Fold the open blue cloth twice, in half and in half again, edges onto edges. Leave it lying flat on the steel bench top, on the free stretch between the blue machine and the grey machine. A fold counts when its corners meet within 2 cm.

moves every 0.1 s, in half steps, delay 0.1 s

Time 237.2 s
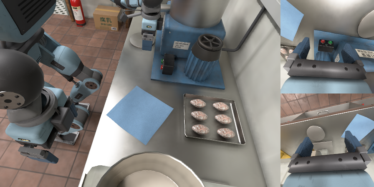C553 R458587282500600500514500599094e366518250 L511603394500600500514500599094e480597480

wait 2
R497502497
R491504495
R486504493
R483506489502502501500e480540490
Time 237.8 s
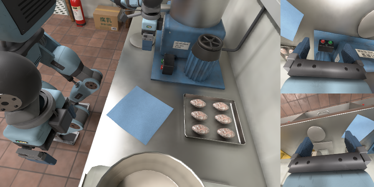C553 R457587282500600500514500599094e365519250 L511603394500600500514500599094e480597480

R480512490e474550488
R479516492502500501500e478558490
R480516497503498503500e476562489
R483520504503496503500e483570489
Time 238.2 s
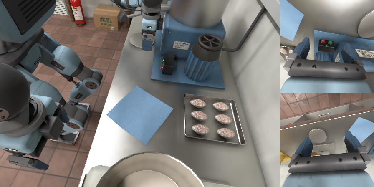C553 R452590280499600502514498599094e359529247 L511603394500600500514500599094e480597480

R488522510504494501500e488580491
R494522517502492501500e501586492
R501522526502490501500e513588494
R507520533502488501500e522582498
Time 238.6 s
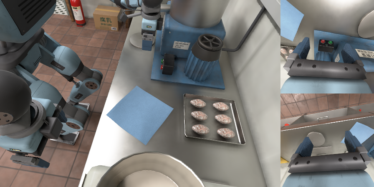C553 R450594283498600504509496600094e357546245 L511603394500600500514500599094e480597480

R511516538502486501500e531582503
R516510542500486500500e541574505
R518508543498486499500e547564507
R522502543496484499500e550558508
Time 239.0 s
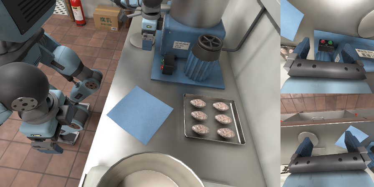C553 R453598291498600504499496600094e364564246 L511603394500600500514500599094e480597480

R523498541497484497500e549550512
R520496537497488497500e545538511
R516496532496490499500e540526508
R512494526496490499500
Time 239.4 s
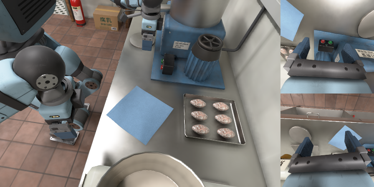C553 R457597300499600501488499599094e374575248 L511603394500600500514500599094e480597480

R508496518
R504498508500498500500
R501500503
hold
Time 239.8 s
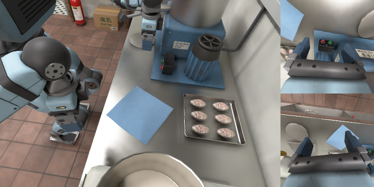C553 R459596303500600500484500599094e380578249 L511603394500600500514500599094e480597480

hold
R521508506500492500460e518502503 L491500507e505494515
R545520511500484500460e542506507 L477500515e510486531
R568530517500478500460e561510514 L470500523e512484543
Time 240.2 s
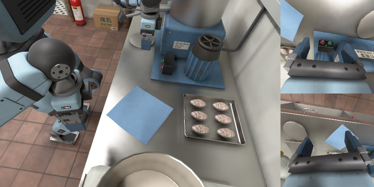C553 R462598304500600500480500598094e382578250 L510603395500600500514500599094e481596482

R583536523501474498460e575520522 L462500528e510486548
R590538523499472497467e578516525 L456500531e508486548
R590538523500470500500e578518531 L456500531e508482548
R590538523500470500500e576524537 L456500531e507478545
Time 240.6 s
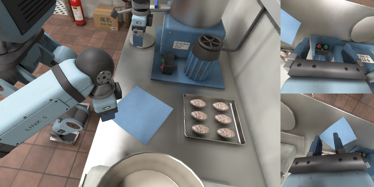C553 R480605309500600500461500592036e397582254 L501603401500600500514500599094e483593491

R592540524501470498500 L456500531e507478545
R592540524499470497500 L456500531e507474543
R590538523499472497500 L457498529e507472543
R590538523501472498500 L456500531e505470543
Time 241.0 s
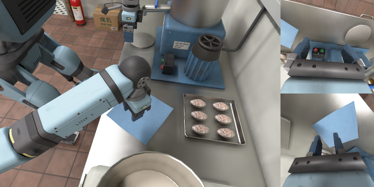C553 R500614314500600500441500581036e414587263 L491603408500600500514500599094e484588502

R588538522501470498500 L457500529e505468538
R581536522499474497500 L462500526e505466538
R570532518501478498500 L467498524e505464532
R555524514501482498500 L474498518e504470523
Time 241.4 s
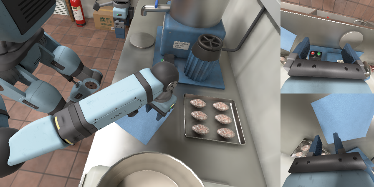C553 R519622319500600500426500567036e428590274 L482603414500600500514500599094e485581510

R539516510501486498500 L481500512e503478516
R519508505 L489500507e501488509
R506502500
R501502498498500499500
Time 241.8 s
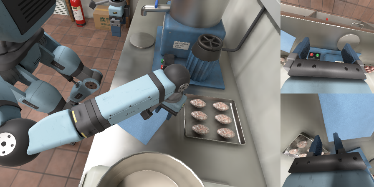C553 R526625321500600501420500561036e435590280 L479603416500600500514500599094e486576514

hold
hold
R494518498502500501486
R487542495
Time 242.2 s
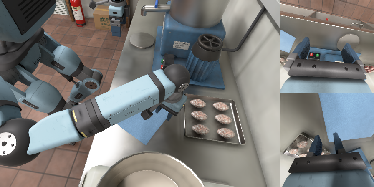C553 R526626321500600500420500560036e435590280 L479603416500600500514500599094e486576514

R483564494
R483576494
R489564496
R496542499
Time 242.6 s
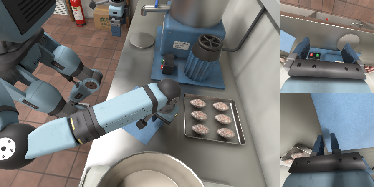C553 R522640319500600501420500560022e431595279 L479603416500600500514500599094e486576514

R499520502
hold
R500504500
hold
hold
hold
R500506500
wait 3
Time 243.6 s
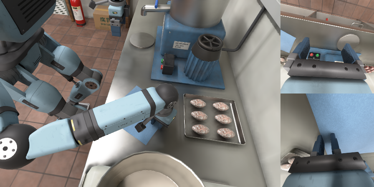C553 R522643319500600500420500560022e430597280 L479603416500600500514500599094e486576514

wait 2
R500506500500500500496
R497506501
R494506504
R494506504499500502496
R494506504
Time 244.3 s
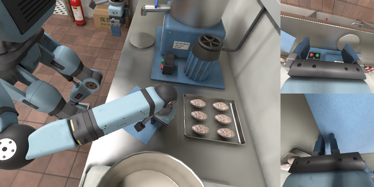C553 R521643320500600500420500560014e430597280 L479603416500600500514500599094e486576514

R494506504502500501496
R492506504
R495508502500500500497
hold
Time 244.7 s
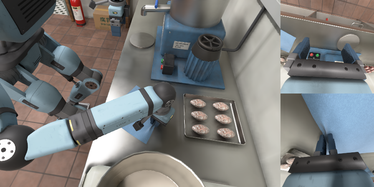C553 R520643321500600501420500560005e429598279 L479603416500600500514500599094e486576514

R500508500499500502497
hold
hold
R497498503496500494500
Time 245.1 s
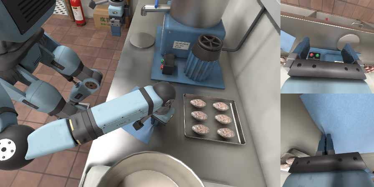C553 R520643321500600500420500560002e429598279 L479603416500600500514500599094e486576514

R492492505490502486500
R488488508484502479506
R486484510481500476500
R485484511480500473500
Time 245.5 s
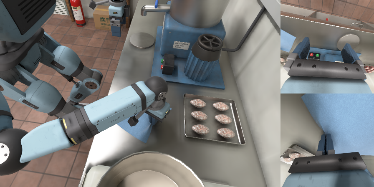C553 R518641322512599491422515560003e426598277 L479603416500600500514500599094e486576514

R482486513478500473500
R481488516478500473500
R477486517480500473500
R470486523481500476500
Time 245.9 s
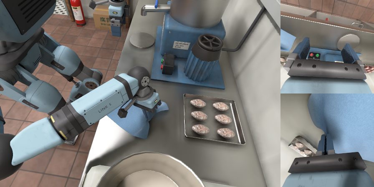C553 R514638325532591476428540556003e422597274 L479603416500600500514500599094e486576514

R464486527482500478500
R458488531487500484500
R456492533493500491500
R454500536
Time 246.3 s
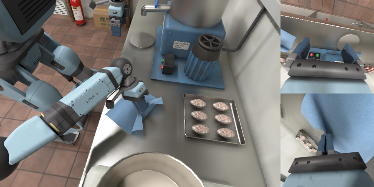C553 R506635332545583466435556550003e419599272 L479603416500600500514500599094e486576514

R454506536
R458512533504500506500
R461518530508500512500
R467520526511500515500e497506503
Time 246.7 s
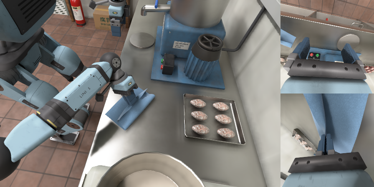C553 R496637339543584467433554551003e417602273 L479603416500600500514500599094e486576514

R473522520513500518514
R485514511513500518500
R496504505513500518518
R500496500516500521500
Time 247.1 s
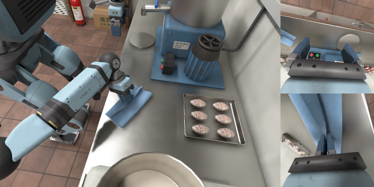C553 R491640343532591475428541556017e417603274 L479603416500600500514500599094e486576514

R500496500521500525500
R494500504522500527500
R488506510522500527500
R484508513522500527500
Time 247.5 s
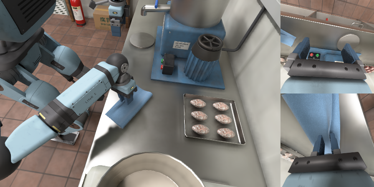C553 R490640343514598489422518560021e417603274 L479603416500600500514500599094e486576514

R482508515519500524500
R480508514510500514500
R481508512
R486510510
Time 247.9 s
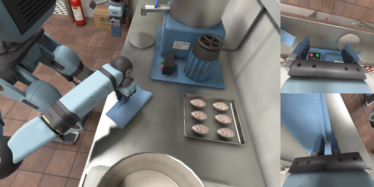C553 R486642347500600500421500561021e417605275 L479603416500600500514500599094e486576514

R493512506
R497508503
hold
hold
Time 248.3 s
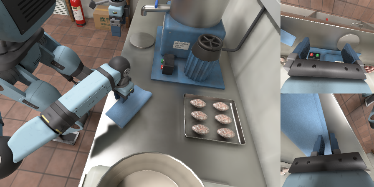C553 R485643348500600500421500561021e416606275 L479603416500600500514500599094e486576514

hold
R501478498502502501521
R497454497502508501500
R491448490500528500500
R483458483500546500500
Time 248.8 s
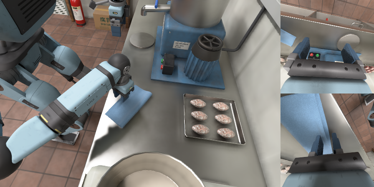C553 R484638347500600501422499563039e416604275 L479603416500600500514500599094e486576514

R479470482500554500500
R480480480499556502500
R482486480499556502500
R482490480500556500500
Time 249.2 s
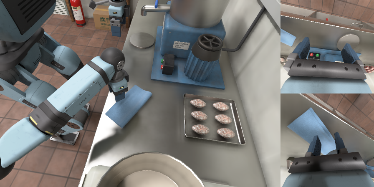C553 R480631343500600500452500588042e413604272 L479603416500600500514500599094e486576514

R479490482500556500500e481484478
R480490480500556500500e483470470
R480492480500556500500e479482477
R479492482500556500500
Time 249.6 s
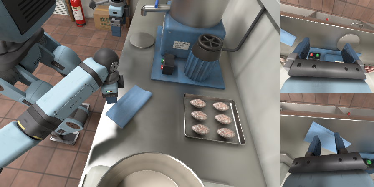C553 R476629339500600500494500600042e408601268 L479603416500600500514500599094e486576514

R479492482500554500500
R480492480500554500500
R483494483500550500500
R484496485500544500500
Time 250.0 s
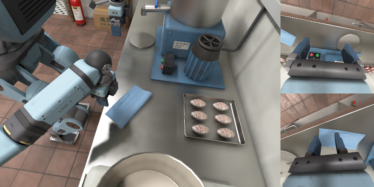C553 R471627335501600500535499594042e402601265 L479603416500600500514500599094e486576514

R490496488500534500500
R493498491500524500500
R495498496500512500500
hold
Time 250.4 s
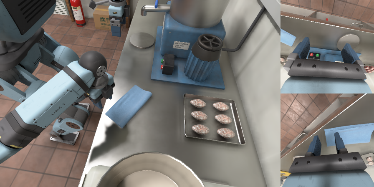C553 R469626332501600500559499581042e399601264 L479603416500600500514500599094e486576514

hold
hold
R516514485503500499496
R533530470505502498500
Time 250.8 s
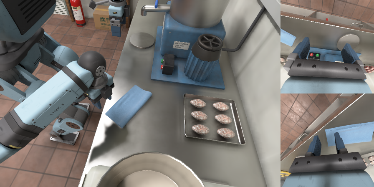C553 R469626332501600501560499580042e398601263 L479603416500600500514500599094e486576514

R543552460508502495496
R543566459508500495500
R529560473506500496497
R512546492
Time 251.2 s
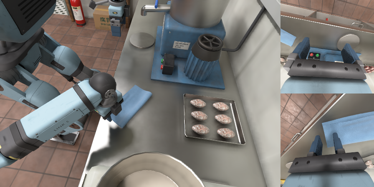C553 R478638323504600506561493579031e395602263 L479603416500600500514500599094e486576514

R503524499
R500508500
hold
hold
hold
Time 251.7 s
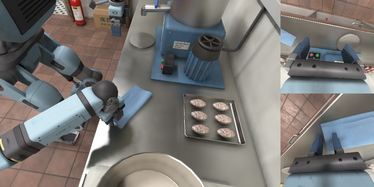C553 R479642323505600507561492579031e394604264 L479603416500600500514500599094e486576514

R500502500
R500504500
R500504500
R500504500
R500504500
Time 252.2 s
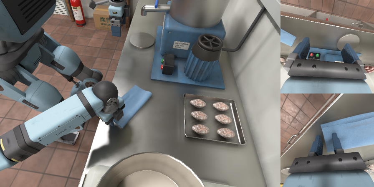C553 R479643323505600507561492579031e394604264 L479603416500600500514500599094e486576514

hold
R500506500
R499506502500500500496
R501506503
R504506506
R505506508
R507506511
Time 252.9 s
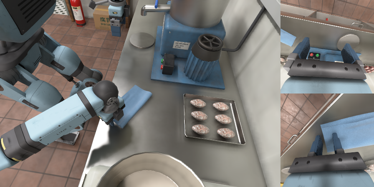C553 R479643323504600506561493579032e394605264 L479603416500600500514500599094e486576514

R507506511502500501496
R508506512
R509506510503500499496
R507506509
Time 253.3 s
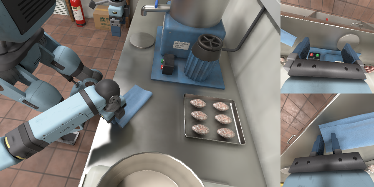C553 R480643325504600505561493579024e396606265 L479603416500600500514500599094e486576514

R504506506503500499496
hold
R501506503502498501496
hold
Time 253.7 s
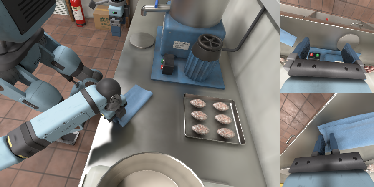C553 R480643326504600506562493578018e397606266 L479603416500600500514500599094e486576514

R501506503500500500496
hold
R500506500500500500497
hold
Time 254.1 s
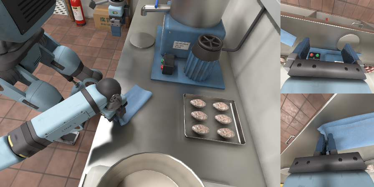C553 R481643326505600506561493579010e397606266 L479603416500600500514500599094e486576514

R500506500502500501497
hold
hold
hold
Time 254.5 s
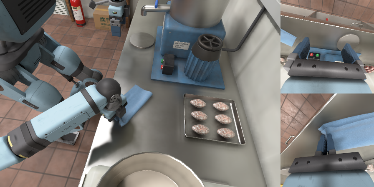C553 R481643326505600507561492579006e397606266 L479603416500600500514500599094e486576514

R505480504497500503500
R510458512492500505506
R521440525486500510506
R529434537482500513500e588480529
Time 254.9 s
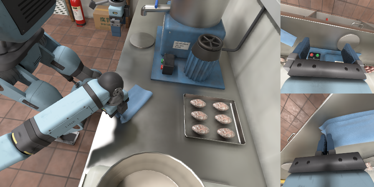C553 R482637328502600502561497579005e400606267 L479603416500600500514500599094e486576514

R538440546481500516500e605454527
R542454554479500516500e612438531
R548476561478500518500e614434543
R550498561478500518500e608436553
